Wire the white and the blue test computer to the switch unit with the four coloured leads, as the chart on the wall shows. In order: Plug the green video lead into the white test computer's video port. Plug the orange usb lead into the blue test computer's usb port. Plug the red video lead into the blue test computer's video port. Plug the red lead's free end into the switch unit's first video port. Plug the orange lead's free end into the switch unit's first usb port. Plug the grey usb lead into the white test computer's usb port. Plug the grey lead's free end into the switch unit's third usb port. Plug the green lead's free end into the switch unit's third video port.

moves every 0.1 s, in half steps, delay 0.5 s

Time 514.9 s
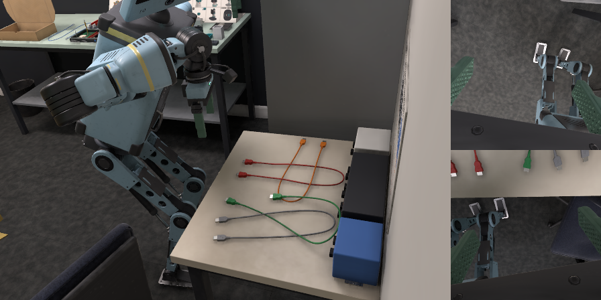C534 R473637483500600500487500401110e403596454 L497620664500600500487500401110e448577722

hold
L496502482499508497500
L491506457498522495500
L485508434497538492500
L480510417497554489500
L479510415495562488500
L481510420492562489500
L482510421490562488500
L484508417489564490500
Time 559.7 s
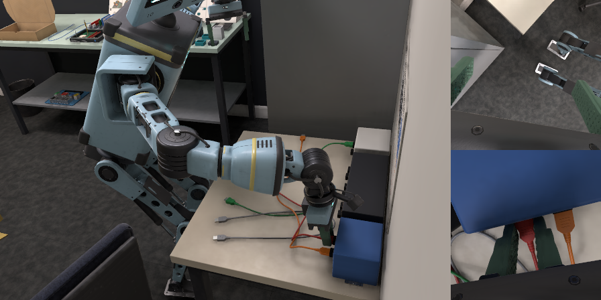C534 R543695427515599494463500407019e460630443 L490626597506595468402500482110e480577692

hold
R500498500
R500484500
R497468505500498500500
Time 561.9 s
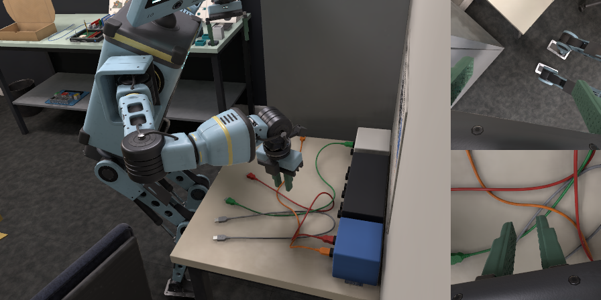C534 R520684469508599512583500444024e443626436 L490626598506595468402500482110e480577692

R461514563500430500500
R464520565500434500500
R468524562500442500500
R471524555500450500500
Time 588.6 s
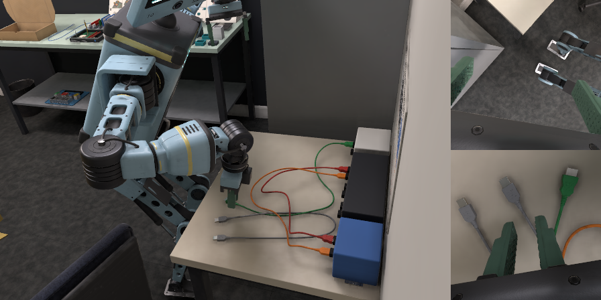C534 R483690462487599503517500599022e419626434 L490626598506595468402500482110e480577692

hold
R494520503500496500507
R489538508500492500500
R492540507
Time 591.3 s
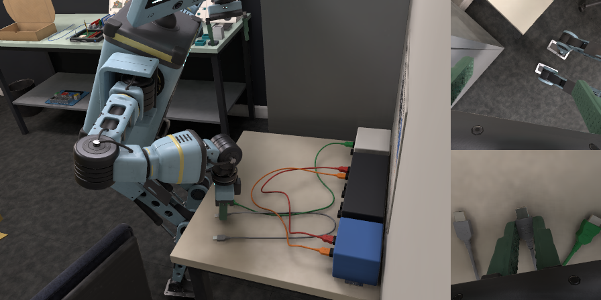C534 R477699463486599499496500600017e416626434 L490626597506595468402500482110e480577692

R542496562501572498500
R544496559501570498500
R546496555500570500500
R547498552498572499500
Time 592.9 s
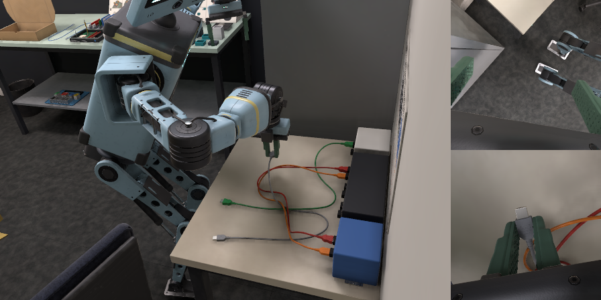C534 R518688512504599509592500461017e468628447 L490626598506595468402500482110e480577692

R575510512500570500500e544500550
R581510508498572499500e544502554
R585510506500570500500e546506562
R587510502500562500500
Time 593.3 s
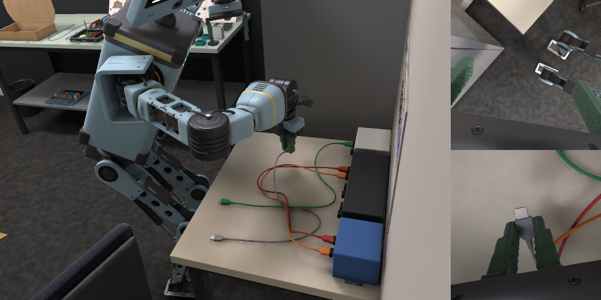C534 R531689518507600505560500420017e479629456 L490626598506595468402500482110e480577692

R582510498500546500500
R568512495500530500500
R550510495
R530506495
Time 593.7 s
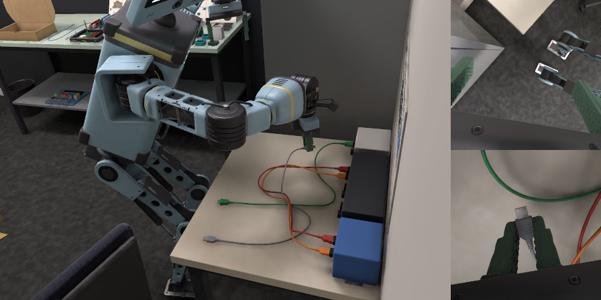C534 R548691521508600501511500401017e489629467 L490626598506595468402500482110e480577692

hold
hold
hold
R507502495512502495500
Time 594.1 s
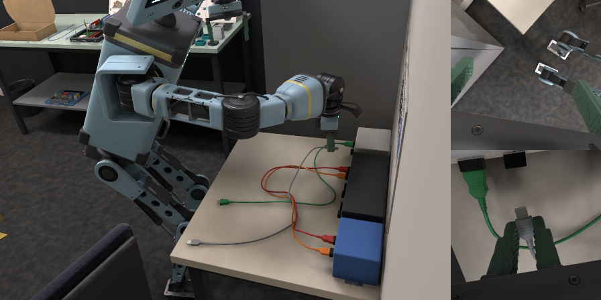C534 R565693521506600498474500403017e497631480 L490626598506595468402500482110e480577692

R515502492523502490500
R516502490520500492500
R514500494
R513500498
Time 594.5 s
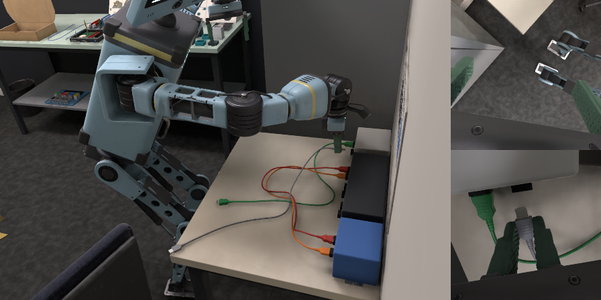C534 R568694520507600498474500404017e498632483 L490626598506595468402500482110e480577692

R510500498
R507498495
R506494492
R506492489
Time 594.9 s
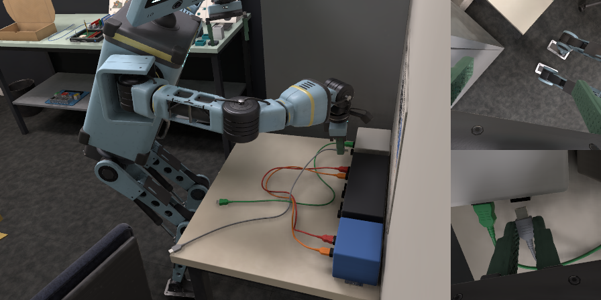C534 R571694518511599509473512404017e496634479 L490626597506595468402500482110e480577692

R506494489499504497500
R512498490497510492500
R517502493495514488500
R519502494495512488500
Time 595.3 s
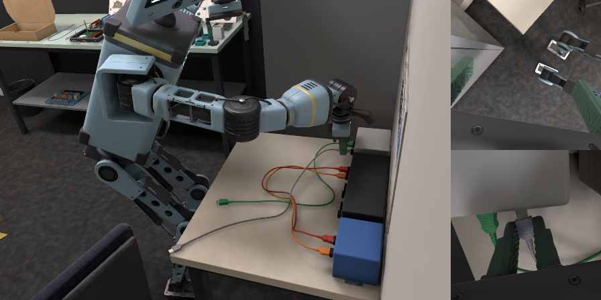C534 R572694518511599510474512404017e497634481 L490626598506595468402500482110e480577692

hold
R518502491
hold
R516502490
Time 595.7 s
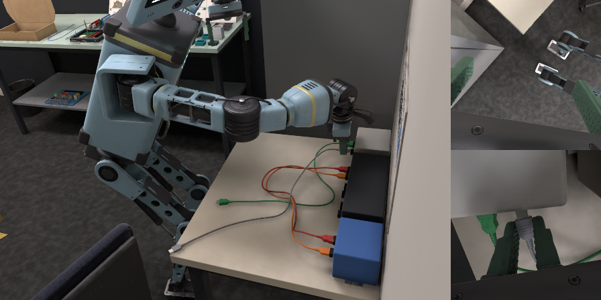C534 R572694518512599510472513405017e496634480 L490626598506595468402500482110e480577692

R507502495e497494492
R496502498500502496500e493492483
R488502505501496503500
R483502511503488508500
R487500511503490508500
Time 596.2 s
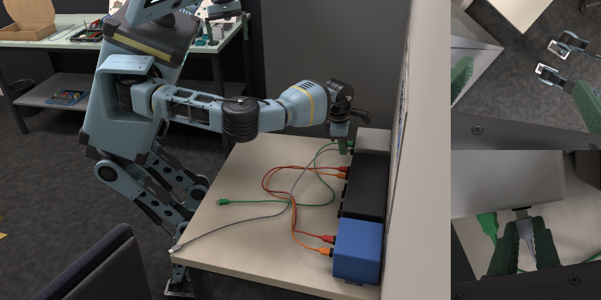C534 R573694518514599508469512406017e496634480 L489626598506595468402501482110e480577692

R495500504
hold
R500500500
R500500500498500499500
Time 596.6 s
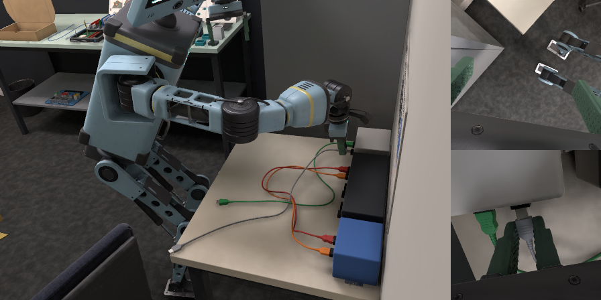C534 R572695518515599508469512406017e495633478 L490626597506595468402500482110e480577692

R500500496486500502500
R502500492476498503500
R506498492481498501500
R511500492493500501500
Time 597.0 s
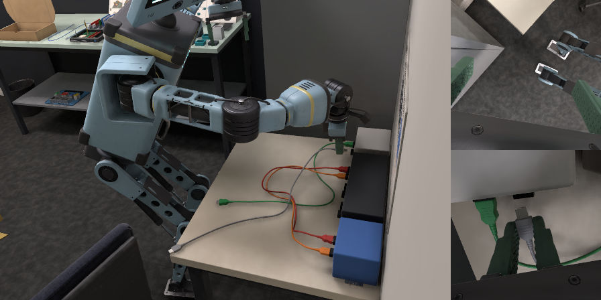C534 R570695520511599510473512405017e496634479 L490626598506595468402500482110e480577692

R513502493
R509502496
R506496497
R503492495
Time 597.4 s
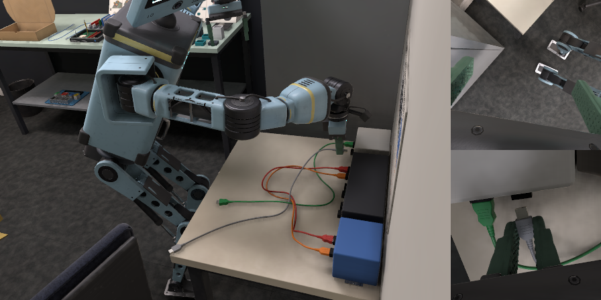C534 R570695519510599501474503404017e497632482 L490626597506595468402500482110e480577692

R504490493
R504494493499502497500
R507496495497508492500
R513500498497514489500
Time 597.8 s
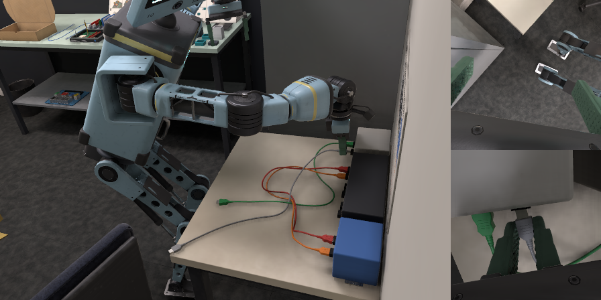C534 R572695518509600497474500403017e499632484 L490626597506595468402500482110e480577692

R511500497497510492500
R508500497498504495500
hold
hold
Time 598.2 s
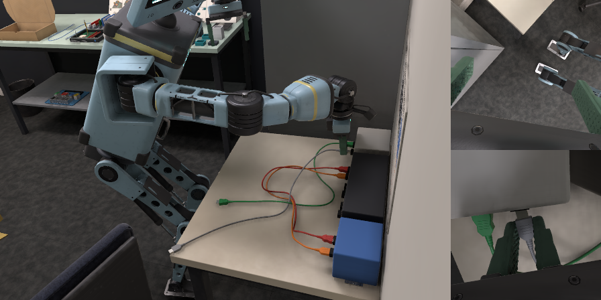C534 R572694517509600498474500403017e499632484 L490626598506595468402500482110e480577692

R512500495497502496500
R517502493498504495500
R521502490
R521500490
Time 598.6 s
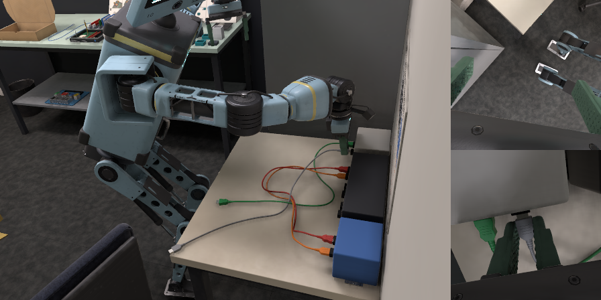C534 R573694517513599496468500405017e498632484 L489626598506595468402500482110e480577692

R518500491
R517500493498502495500
R510502494
R504502497
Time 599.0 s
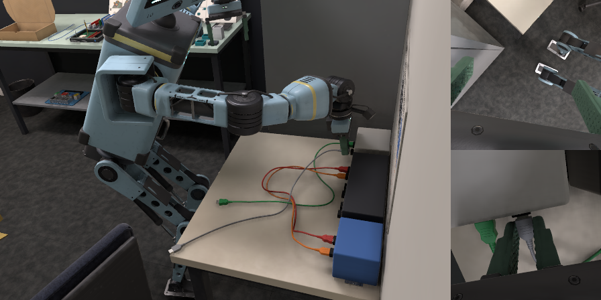C534 R574694517514599495467500406017e499632485 L489626598506595468402500482110e480577692

hold
R503502499
hold
hold
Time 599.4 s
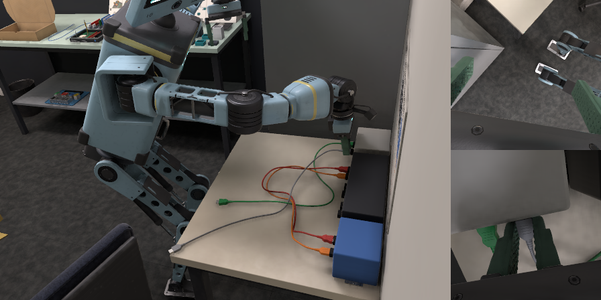C534 R575694517513599495466500406017e499633486 L489626598506595468402500482110e480577692

R504502497500500500515
R504502497500500500505
hold
hold
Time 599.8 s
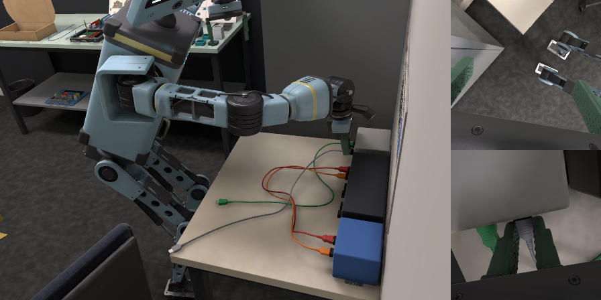C534 R575695517515599494466500406017e499632484 L490626598506595468402500482110e480577692

hold
hold
R500498500
R499484502
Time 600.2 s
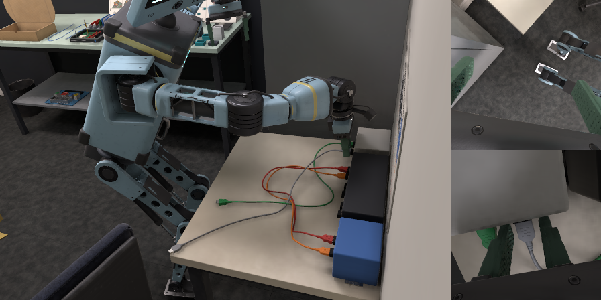C534 R575695516515599494466500406022e499633485 L490626598506595468402500482110e480577692

R494468499e497476489
R466460482500502500500
R433462465500506500500
R403472447501522498500
R387480439501538498500
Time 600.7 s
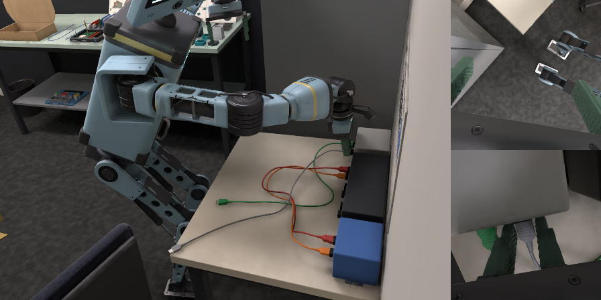C534 R575695516515599494466500406022e499633485 L490626598506595468402500482110e480577692

R382486432500548500500e423486406
R384490428499554502500e421486418
R388496424497560501500e415494424
R388500421498564499500e410500431
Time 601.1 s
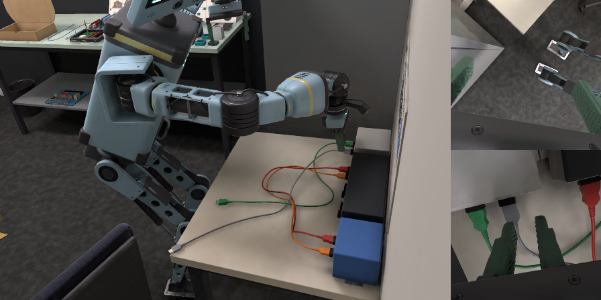C534 R568687513516599494464500407022e494628475 L490626598506595468402500482110e480577692

R386498420499566502500e404500437
R388492421499568502500
R388494426497570501500
R389498431497572501500
